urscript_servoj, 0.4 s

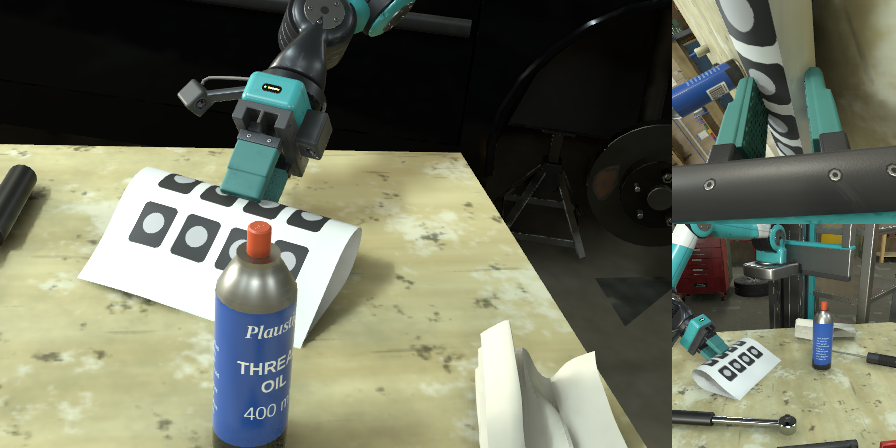R joints -4 72 76 -63 27 21, 696 153 45, -23 78 -58, 16 -56 -81, 30. Torso joints 740. Camera 180 782 524, 47 -71 -53, -80 -59 8
servoj([-0.0747, 1.2550, 1.3344, -1.1016, 0.4682, 0.3699])
rq_move(174)
set_torso([0.740])

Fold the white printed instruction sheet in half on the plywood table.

servoj([-0.0912, 1.0162, 1.4743, -0.8535, 0.6077, 0.3302])
rq_move(38)
